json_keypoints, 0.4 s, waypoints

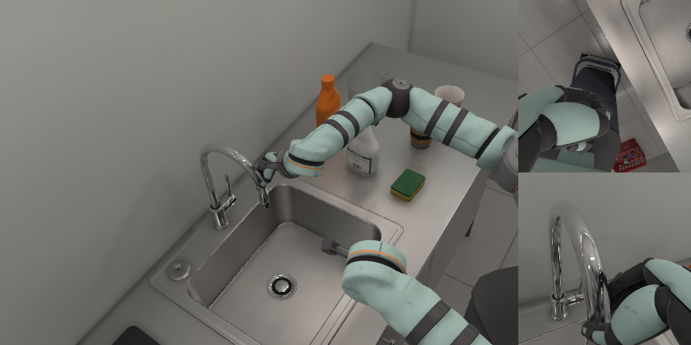R 596 -387 289, 55 2 -84, -6 -100 -7, 17, tips 14 26 104, 17 56 105, 3 55 105. L 406 -29 417, -48 -79 -38, -5 -40 91, 0, tips 28 -68 78, 24 -94 101, 5 -33 57. Camera 608 415 1156, -1 -69 -72, -98 14 -12
{"right": {"points": [530.2, -389.5, 389.0, 596.9, -367.9, 289.8, 594.7, -405.1, 287.4], "thumb": [13.5, 25.6, 104.0], "index": [17.3, 55.9, 105.1], "middle": [3.1, 55.3, 104.9]}, "left": {"points": [463.8, 66.1, 462.2, 405.7, -32.9, 426.1, 406.7, -24.9, 407.9], "thumb": [27.7, -67.7, 78.2], "index": [24.4, -94.1, 101.5], "middle": [4.6, -33.4, 57.4]}}

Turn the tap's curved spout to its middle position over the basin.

{"right": {"points": [523.4, -387.8, 396.6, 592.4, -365.6, 298.9, 588.1, -404.9, 295.1], "thumb": [13.5, 24.5, 103.9], "index": [17.3, 57.0, 105.0], "middle": [3.2, 56.3, 104.9]}, "left": {"points": [460.5, 68.5, 453.2, 406.1, -34.7, 423.2, 405.5, -27.0, 404.7], "thumb": [27.8, -65.6, 79.8], "index": [23.8, -92.2, 102.0], "middle": [4.8, -33.3, 53.5]}}
